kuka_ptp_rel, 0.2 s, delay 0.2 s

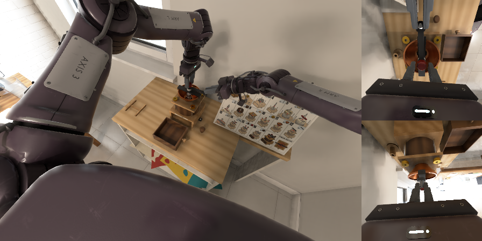R joints 89 26 -106 75 -21 27 75, 623 65 258, 15 81 -57, -98 18 0, 10. L joints 111 9 -135 57 -65 39 -148, 639 165 261, 0 1 -100, -96 27 0, 33. Torso joints 865. Base. Head 20 56. Camera 125 24 713, 52 19 -83, 34 -94 0

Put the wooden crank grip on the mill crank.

R: PTP_REL {A1 0.01, A2 0.03, A3 0.01, A4 0.07, A5 0.00, A6 -0.04, A7 0.01}
L: PTP_REL {A1 2.26, A2 0.48, A3 0.43, A4 1.50, A5 -1.43, A6 0.70, A7 0.08}
